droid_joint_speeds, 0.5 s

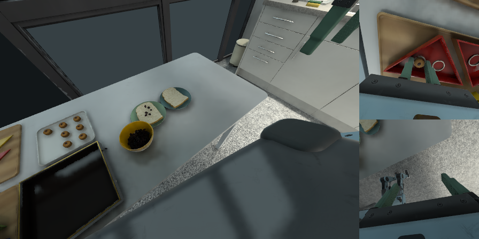R joints 57 119 5 114 127 -104 24, 323 -447 332, 0 0 -100, 0 -100 0, 110. L joints 127 90 -104 57 -84 81 -24, 343 781 27, 0 0 -100, 18 -98 0, 29. Torso joints 303. Base. Camera 210 -33 444, 52 -26 -81, -45 -89 0

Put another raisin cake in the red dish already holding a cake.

[0.00, 0.00, 0.00, 0.00, 0.00, 0.00, 0.00, 0.00, 0.09, 0.01, 0.21, 0.30, -0.18, 0.25, 0.31, 0.73, 0.000, 0.000, 0.000, 0.000]
